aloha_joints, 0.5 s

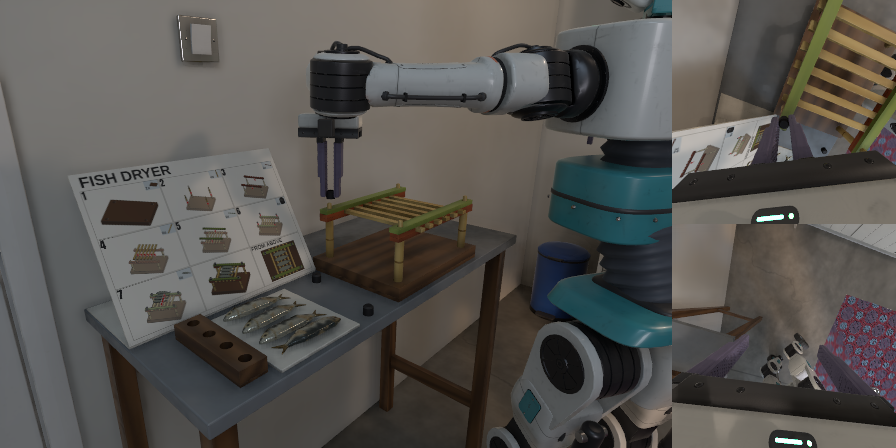R joints 101 67 -78 126 -73 105 -68, 340 -272 263, 0 0 -100, -77 -64 0, 128. L joints 73 90 -66 106 92 -96 -13, 361 490 181, 0 0 -100, -48 -88 0, 18. Torso joints 381. Base. Camera -554 732 412, 92 -25 -31, -27 -96 0
[1.266, 1.575, -1.158, 1.849, 1.599, -1.674, -0.227, 0.14, 1.764, 1.162, -1.357, 2.197, -1.272, 1.835, -1.185, 1.00, 0.381, 0.000, 0.000, 0.000]

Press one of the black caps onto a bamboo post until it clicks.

[1.236, 1.605, -1.182, 1.864, 1.595, -1.620, -0.240, 0.00, 1.763, 1.163, -1.357, 2.198, -1.272, 1.835, -1.184, 1.00, 0.381, 0.000, 0.000, 0.000]
